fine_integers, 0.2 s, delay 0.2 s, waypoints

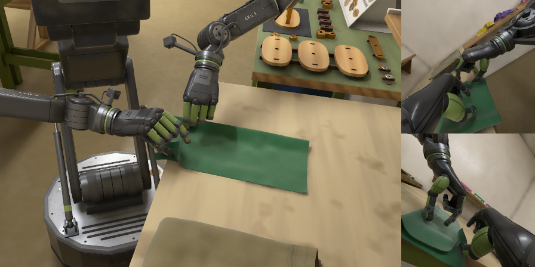R 438 118 835, 42 64 -64, 35 54 77, 26, tips 15 18 124, 15 76 125, 6 44 75, -10 40 66, -21 39 60. L 374 164 830, 18 -19 -97, -87 43 -25, 14, tips 15 -27 125, 15 -67 125, 6 -44 74, -10 -40 66, -21 -39 60. Base. Camera 1055 -70 1383, -73 29 -62, 32 95 6
43847,11841,83543,7540,25318,11870,2644,1495,1848,12423,1514,7603,12545,631,4381,7458,-1024,4035,6565,-2114,3916,5977,37444,16434,82976,-16000,26043,-3963,1372,1458,-2650,12454,1527,-6678,12504,647,-4366,7415,-1000,-4034,6634,-2086,-3898,5968,0,0,0

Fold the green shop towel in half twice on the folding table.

43805,11801,83365,7528,25356,11765,3442,1493,988,12491,1512,7607,12542,628,4381,7468,-1034,4022,6536,-2099,3917,5988,37470,16326,82771,-16028,26112,-3885,1340,1477,-2668,12452,1517,-6670,12504,641,-4362,7420,-1001,-4038,6640,-2066,-3898,5976,1,-1,-1
